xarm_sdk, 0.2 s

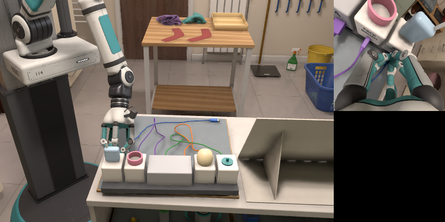R 610 -14 912, 49 -47 -73, -82 -53 -21, 7, tips 0 -10 143, 9 -3 143, 5 8 142, -6 15 144, -13 -8 143. Base. Camera 1299 -415 1560, -63 56 -53, 67 75 0
arm.set_servo_cartesian([609.7, -14.1, 912.1, -163.9, -40.4, -68.0])
arm.set_gripper_position(39)
arm.move_thumb(0.0, -10.1, 143.1)
arm.move_index(9.3, -3.0, 142.7)
arm.move_middle(4.8, 7.7, 142.2)
arm.move_ring(-5.6, 14.7, 143.7)
arm.move_little(-13.2, -8.4, 143.3)
base.move(0.0, 0.0, 0.0)

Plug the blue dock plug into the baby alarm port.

arm.set_servo_cartesian([611.3, -15.3, 912.3, -163.9, -40.4, -68.0])
arm.set_gripper_position(0)
arm.move_thumb(0.0, -5.7, 140.5)
arm.move_index(1.6, -0.2, 137.6)
arm.move_middle(1.5, 1.6, 138.3)
arm.move_ring(-2.7, 4.4, 138.2)
arm.move_little(-6.2, -1.7, 138.7)
